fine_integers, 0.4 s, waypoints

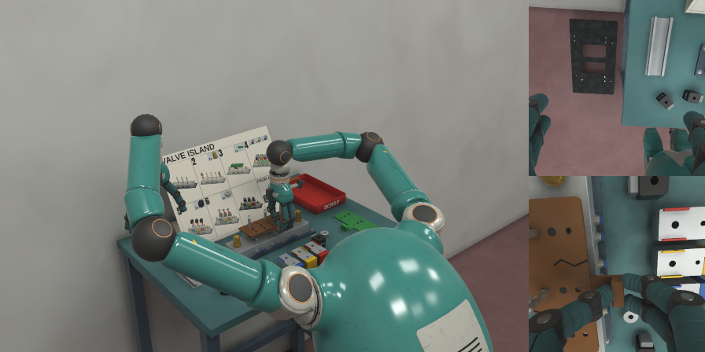R 456 -39 93, -1 1 -100, -100 0 1, 5, tips 0 -10 144, 12 12 146, -12 12 146. L 470 346 261, 0 0 -100, 0 -100 0, 126, tips 0 75 145, 12 -74 147, -12 -74 147. Base. Camera -750 920 1007, 72 -54 -44, -61 -79 -3
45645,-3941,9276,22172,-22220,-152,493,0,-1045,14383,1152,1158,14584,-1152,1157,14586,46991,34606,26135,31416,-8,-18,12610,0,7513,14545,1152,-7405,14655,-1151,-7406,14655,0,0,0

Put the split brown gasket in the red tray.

45829,-4476,16066,22147,-22306,-75,0,0,2522,11611,1151,-2142,12578,-1152,-2163,12684,47007,34608,26124,31416,-8,-20,12610,0,7514,14544,1151,-7405,14655,-1152,-7406,14655,8,-1,-1
